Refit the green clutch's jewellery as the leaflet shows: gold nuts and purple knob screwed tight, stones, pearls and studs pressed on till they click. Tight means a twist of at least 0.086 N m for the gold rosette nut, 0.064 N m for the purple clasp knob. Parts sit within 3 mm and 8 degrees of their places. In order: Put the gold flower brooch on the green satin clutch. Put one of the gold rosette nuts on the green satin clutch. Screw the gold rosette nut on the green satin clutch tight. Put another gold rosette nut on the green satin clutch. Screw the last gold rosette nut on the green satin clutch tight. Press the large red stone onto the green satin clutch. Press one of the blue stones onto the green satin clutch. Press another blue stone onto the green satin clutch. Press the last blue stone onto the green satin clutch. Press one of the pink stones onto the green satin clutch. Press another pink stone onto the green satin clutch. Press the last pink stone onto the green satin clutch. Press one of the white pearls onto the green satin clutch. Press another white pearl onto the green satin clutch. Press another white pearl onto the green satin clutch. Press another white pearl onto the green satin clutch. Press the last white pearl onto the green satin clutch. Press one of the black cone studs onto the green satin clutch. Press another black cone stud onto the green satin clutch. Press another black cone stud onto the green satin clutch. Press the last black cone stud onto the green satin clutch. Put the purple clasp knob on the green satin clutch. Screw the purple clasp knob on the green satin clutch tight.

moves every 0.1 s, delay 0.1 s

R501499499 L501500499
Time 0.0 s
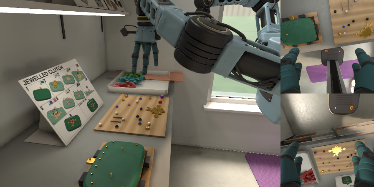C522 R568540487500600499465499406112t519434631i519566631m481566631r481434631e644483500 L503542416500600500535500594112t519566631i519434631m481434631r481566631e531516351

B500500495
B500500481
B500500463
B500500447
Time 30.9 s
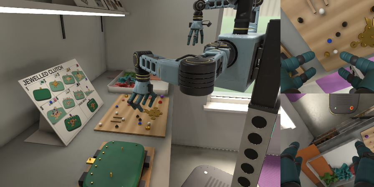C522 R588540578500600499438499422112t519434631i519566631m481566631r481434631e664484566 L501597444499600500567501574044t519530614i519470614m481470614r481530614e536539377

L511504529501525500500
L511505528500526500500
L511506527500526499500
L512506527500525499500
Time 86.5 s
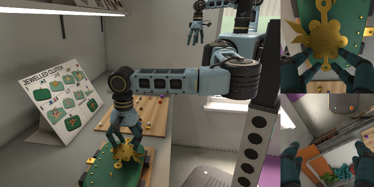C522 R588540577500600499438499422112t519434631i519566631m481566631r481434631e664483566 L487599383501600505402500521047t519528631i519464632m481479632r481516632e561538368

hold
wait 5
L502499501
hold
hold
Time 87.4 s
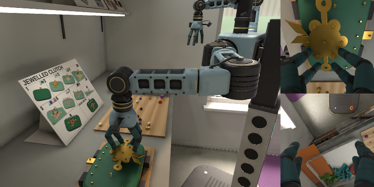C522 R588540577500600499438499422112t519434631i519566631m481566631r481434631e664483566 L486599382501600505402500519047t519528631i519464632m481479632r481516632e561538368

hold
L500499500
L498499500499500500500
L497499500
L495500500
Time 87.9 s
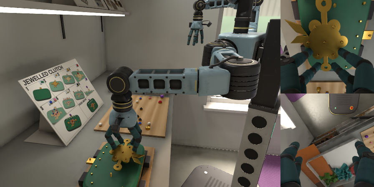C522 R588540577500600499438499422112t519434631i519566631m481566631r481434631e664483566 L486599382502600504402501519047t519528631i519464632m481479632r481516632e561538368

L494501500498500500500
L493501501498501500500
L492501501
L493500500498501500500
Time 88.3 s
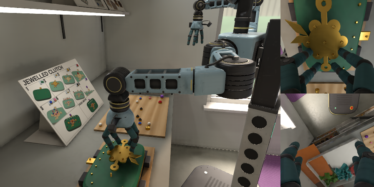C522 R588540577500600499438499422112t519434631i519566631m481566631r481434631e664483566 L484599382502600503402501520047t519528631i519464632m481479632r481516632e558538368

L494500500
L497500500
L499501500
L500502500
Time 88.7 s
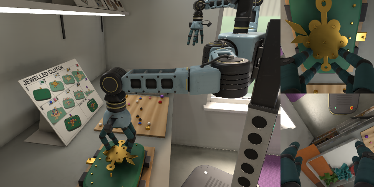C522 R588540577500600499438499422112t519434631i519566631m481566631r481434631e664483566 L481600382502600501402502520047t519528631i519464632m481479632r481516632e556538369

L500503500
L501504501
L501505501
L502505501
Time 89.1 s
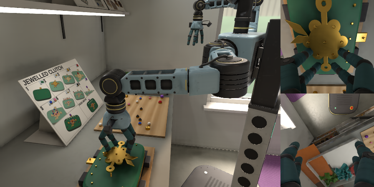C522 R588540577500600499438499422112t519434631i519566631m481566631r481434631e664483566 L481601382502600501402502520047t519528631i519464632m481479632r481516632e555538369

L501504500
L501503500
hold
hold
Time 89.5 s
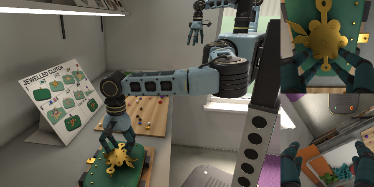C522 R588540577500600499438499422112t519434631i519566631m481566631r481434631e664483566 L481603382502600501402502520047t519528631i519464632m481479632r481516632e555538369

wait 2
L502499500
L502500500
L502501500500501501500
Le501504500
L502501500
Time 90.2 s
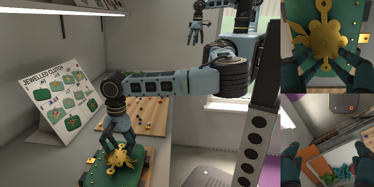C522 R588540577500600499438499422112t519434631i519566631m481566631r481434631e664483566 L481604382502600501402501521047t519528631i519464632m481479632r481516632e555538369

L502501500
L502501500
L501501500
L501501500
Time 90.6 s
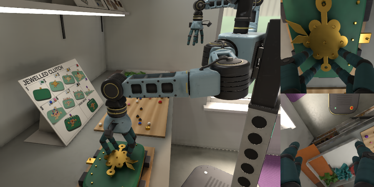C522 R588540577500600499438499422112t519434631i519566631m481566631r481434631e664483566 L481604382501600502402501521047t519528631i519464632m481479632r481516632e556539369

L501501501
L501501501
L501501501
L502501500
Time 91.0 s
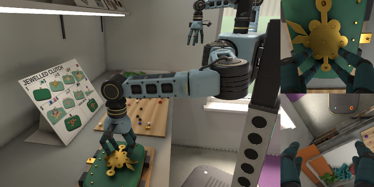C522 R588540577500600499438499422112t519434631i519566631m481566631r481434631e664483566 L481605382501600502402501521047t519528631i519464632m481479632r481516632e556539369

L502501500
Lt500501499
Lr500498499
Lm500502499
L501501500t500499500m500502500
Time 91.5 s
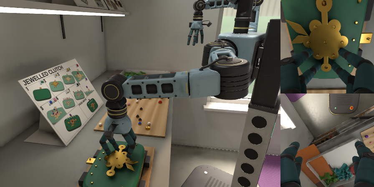C522 R588540577500600499438499422112t519434631i519566631m481566631r481434631e664483566 L482605382501600502402501521049t519530631i519465632m481480632r481516632e556539369

Lt499497500i500503500m500501500
Lt499496501r500496500
Lt500498500i500502500r500498500
L501500500t501501500i500501500m500500499r500501500
L501499500t501503499i500498500m500498500r500503500
Lt500505500i500496500m500496500r500505500
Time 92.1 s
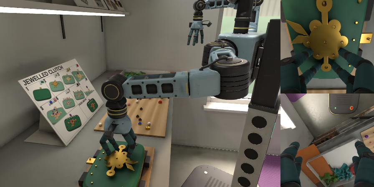C522 R588540577500600499438499422112t519434631i519566631m481566631r481434631e664483566 L482605382501600501402501521049t518530631i519465632m481479632r481516632e556539369

Lt500511499i500489499m500484499r500517499
Lt500512500i500488499m500479499r500530498
Lt500507500i500494499m500483499
Li500501499m500491499r500513499
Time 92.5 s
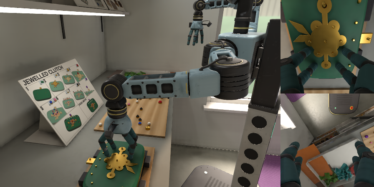C522 R588540577500600499438499422112t519434631i519566631m481566631r481434631e664483566 L482605382501600501402501521067t519540631i519456632m481467632r481531632e556539369

Li500504500r500502500
Li500503500r500498500
Lr500498500
hold
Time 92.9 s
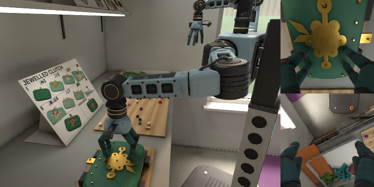C522 R588540577500600499438499422112t519434631i519566631m481566631r481434631e664483566 L482605382501600501402501521069t519542631i519457631m481458631r481543631e556539369

Lt500494500i500506500m500506500r500494500
L501497500t500488500i500512500m500512500r500487500
L501494501t500488500i500512500m500512500
L502491502t500488500i500512500m500512500r500488500
L503488504500501501500t500497500i500504500m500504500r500496500
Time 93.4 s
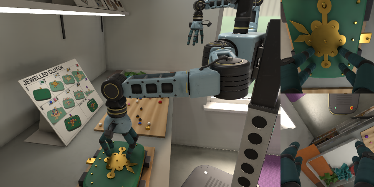C522 R588540577500600499438499422112t519434631i519566631m481566631r481434631e664483566 L481604382501600501402501521047t519531631i519468631m481468631r481532631e556539369

L505486507501508500500t500494499i500509498m500509498r500491499
L507485510501515500500t500499500i500502500m500502500r500499500
L509486514501521500500t500495499i500507499m500506499r500494499
L511488517501524499500t500501500i500499500m500499500r500500501e505502499
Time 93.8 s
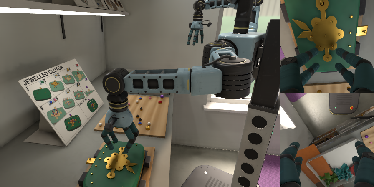C522 R588540577500600499438499422112t519434631i519566631m481566631r481434631e664483566 L483600385501600502405500531035t519526631i519474631m481475631r481526631e557538369

L512490519501525499500t500497499i500505499m500505499r500495499
L512492520502525499500t500501501i500499501m500499501r500500501
L512495519502525499500
L512496519502525499500
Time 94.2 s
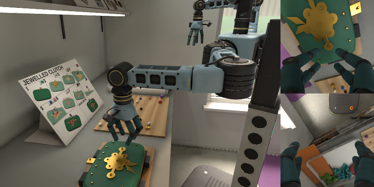C522 R588540577500600499438499422112t519434631i519566631m481566631r481434631e664483566 L486597391502600503417500556032t519524631i519476631m481477631r481524631e558538368

L512497518501525499500i500499500r500501500
L512497518501525499500
Re500499500 L512498518501525499500e500502500
L511498518501525498500e499503500
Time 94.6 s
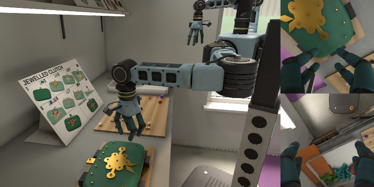C522 R588540577500600499438499422112t519434631i519566631m481566631r481434631e664483566 L490596397504600503436501577034t519525631i519475631m481475631r481525631e559537368

L511499519501525498500
L511499518501525498500
L511500518501524499500
L511501517501524499500
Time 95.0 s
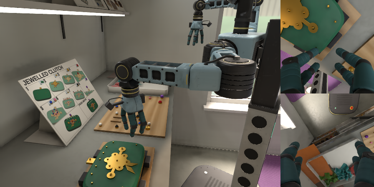C522 R588540577500600499438499422112t519434631i519566631m481566631r481434631e664483566 L493596402507600502460501592034t519525631i519475631m481475631r481525631e558538368

L511501517501524498500
L512501517501525498500
L511501518501525498500e495502500
L511501518500525499500
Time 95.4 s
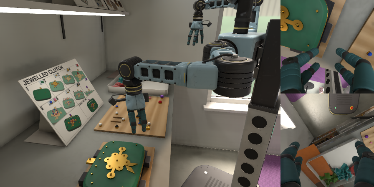C522 R588540577500600499438499422112t519434631i519566631m481566631r481434631e664483566 L497597408509600501486501599034t519525631i519475631m481475631r481525631e557537369

L511502518500525499500
L511501517500525498500
L511502517500525498500
L510502516500525498500
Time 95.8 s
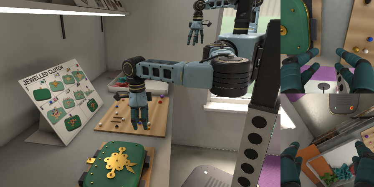C522 R588540577500600499438499422112t519434631i519566631m481566631r481434631e664484566 L500597414510599498515501599034t519525631i519475631m481475631r481525631e555537369

L509503516500525498500
L509504516500524498500
L509504517500524499500e489502503
L509504518500525499500e488503504
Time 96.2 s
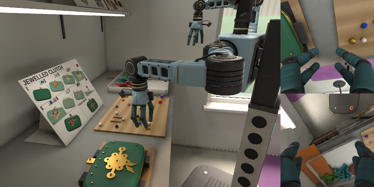C522 R588540577500600499438499422112t519434631i519566631m481566631r481434631e664484566 L503598419511599494542500591034t519525631i519475631m481475631r481525631e552537370

L508504518500525499500
L508505517499525499500
L508506516499524499500
L509507516499525499500
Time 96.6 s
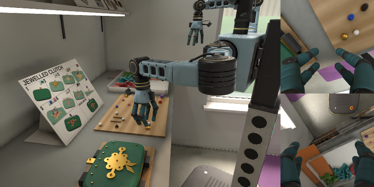C522 R588540577500600499438499422112t519434631i519566631m481566631r481434631e664484566 L505600424510599490565501576034t519525631i519475631m481475631r481525631e548537371

L509508516499525499500
L508510516499525499500
L508512515499525499500
L506513514499524499500
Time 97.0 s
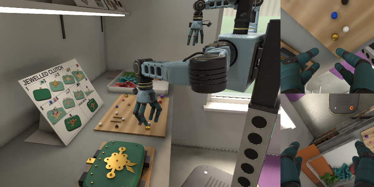C522 R588540577500600499438499422112t519434631i519566631m481566631r481434631e664484566 L507603430508599486584501555034t519525631i519475631m481475631r481525631e543537373

L505514511500520499500
L503513507500515500500
L503511504
L502509502500504500500
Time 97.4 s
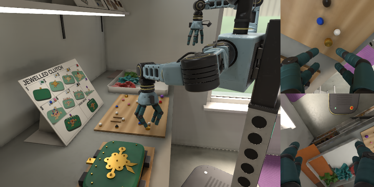C522 R588540578500600499438499422112t519434631i519566631m481566631r481434631e664484566 L508608433506599484594500535034t519525631i519475631m481475631r481525631e539537375

L502506501
hold
hold
hold
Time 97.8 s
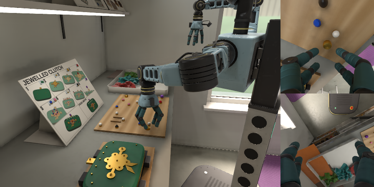C522 R588540578500600499438499422112t519434631i519566631m481566631r481434631e664484566 L509610433506599484594500533034t519525631i519475631m481475631r481525631e538537376

L501499499
hold
L501500500
L501502500
L500504500
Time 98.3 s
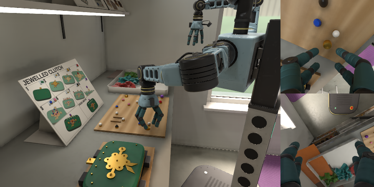C522 R588540577500600499438499422112t519434631i519566631m481566631r481434631e664484566 L509610433506599484594500533034t519525631i519475631m481475631r481525631e538537376

L500507500
L500509500
L501511500
L501510500
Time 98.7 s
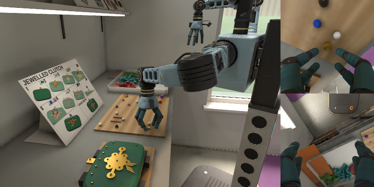C522 R588540577500600499438499422112t519434631i519566631m481566631r481434631e664484566 L508612433506599484594500533034t519525631i519475631m481475631r481525631e537537376

L501508500
L501505500
hold
hold
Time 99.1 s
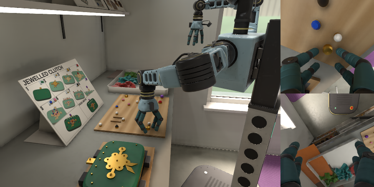C522 R588540577500600499438499422112t519434631i519566631m481566631r481434631e664484566 L508615433506599484594500533034t519525631i519475631m481475631r481525631e536537377

L501501500
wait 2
Lt500495500i500505500m500505500r500495500
hold
Lt500495500m500506500r500495500
Lt500495500i500505500m500506500r500495500
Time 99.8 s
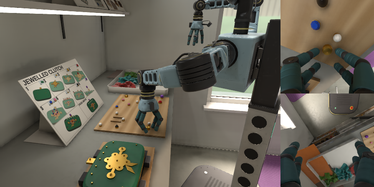C522 R589540578500600499438499422112t519434631i519566631m481566631r481434631e664484566 L509615434506599484594500533029t519523631i519477631m481478631r481522631e536537377

Lt500495500i500505500m500506500r500495500
Lt500494500i500505500m500506500r500495500
Lt500494500i500505500m500506500r500495500
Lt500494500i500505500m500506500r500495500
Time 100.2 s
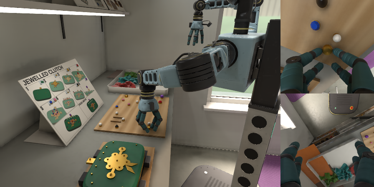C522 R589540578500600499438499422112t519434631i519566631m481566631r481434631e664484566 L509615434506599484594500533020t519518631i519482631m481485631r481516631e536537377

Lt500499500i500500499m500506500r500495500
L501500499t500500499i500500499m500506500r500495500
L501498499m500506500r500495500
L501495499r500495500
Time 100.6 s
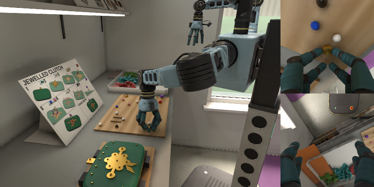C522 R589540578500600499438499422112t519434631i519566631m481566631r481434631e664484566 L509615434506599484594500533019t518517632i519482631m481491631r481511631e536537377

L501492499r500495500
L501490499t500497499i500504499m500504498r500496498
L501490500t500493498i500509497m500510495r500492496
L501490500t500496500i500504500m500502499r500497499
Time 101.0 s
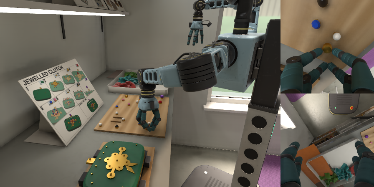C522 R588540577500600499438499422112t519434631i519566631m481566631r481434631e664484566 L509613433506599484594500533017t518517631i519483631m481494632r481507632e537537376

L501491501t500497501i500503501r500497500
Lt500498501i500501502
Lt500496501i500503501
Lt500495500i500504500
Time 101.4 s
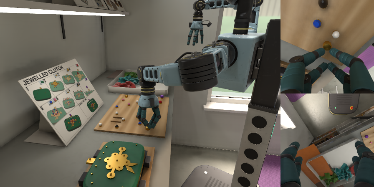C522 R588540578500600499438499422112t519434631i519566631m481566631r481434631e664484566 L509610434506599484594500533007t518512631i519488631m481494632r481507632e538536376

L501499499t500495500i500505500
Lt500495500i500505500
Lt500498500i500503500
Lt500501500i500501500m500500499r500499499
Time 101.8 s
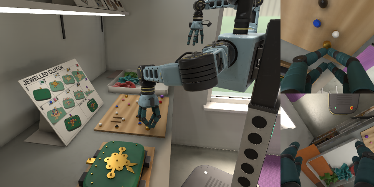C522 R588540577500600499438499422112t519434631i519566631m481566631r481434631e664484566 L509610433506599484594500533000t518506632i519492632m481494632r481507632e538536376

L501500499502500501500t500508500i500494500m500493500r500506500e504503497
L501502498503500502500t500515500i500487500m500486500r500514500
L501503498505500502500t500515499i500485499m500485499r500516499
L501505498506500502500
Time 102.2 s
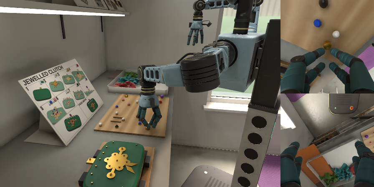C522 R588540578500600499438499422112t519434631i519566631m481566631r481434631e664483566 L509610433505599486594500533015t518517632i519485632m481485632r481515632e539537375

L501506498508500503500
L501507498508500503500m500497500
L501508498508500503500i500499500r500501500
L501507499506500502500
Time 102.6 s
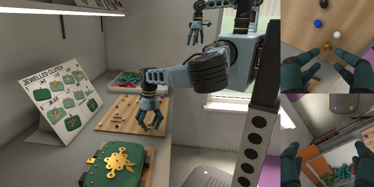C522 R588540578500600499438499422112t519434631i519566631m481566631r481434631e664483566 L508612433502600494594500533030t518523631i519477631m481477631r481523631e543536373

L501507499
L501506500
L501505500
L501504501
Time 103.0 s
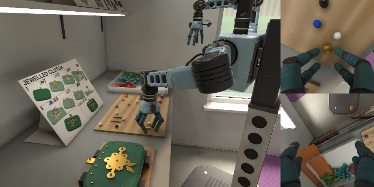C522 R588540577500600499438499422112t519434631i519566631m481566631r481434631e664483566 L509615433501600498594500533030t518523631i519477631m481477631r481524631e546536372

L501503500
L501502500
hold
hold
Lt500496500i500504500m500505500r500495500
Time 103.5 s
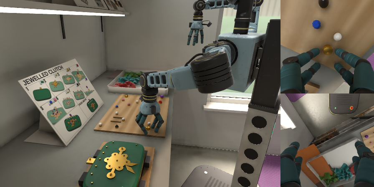C522 R588540578500600499438499422112t519434631i519566631m481566631r481434631e664483566 L509616433500600498594500533030t518523631i519477631m481477631r481524631e545536372

hold
Lm500505500
Lt500496500i500504500m500505500r500495500
Li500504500m500505500
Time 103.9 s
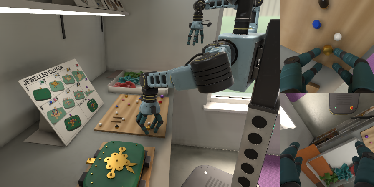C522 R588540578500600499438499422112t519434631i519566631m481566631r481434631e664483566 L508616433500600498594500533024t518520631i519479631m481482631r481519631e545536372

Lt500496500i500504500m500505500r500496500
Lt500496500i500504500m500505500r500496500
Lt500496500i500504500m500505500r500496500
Lt500501500i500499500m500505500r500496500
